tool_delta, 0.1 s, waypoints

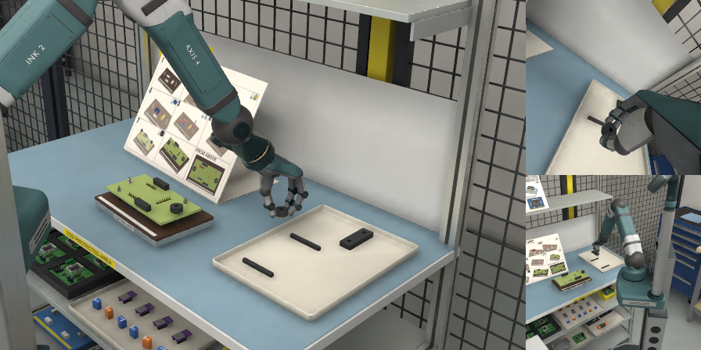R 45 660 1248, 1 100 0, 88 0 48, 20, tips 15 29 124, 23 64 126, 6 64 125. Base. Camera 1608, 1 42 91, 100 -1 0

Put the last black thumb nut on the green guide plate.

R575461499500501484485t501511497i499494498m500496498 B500500500
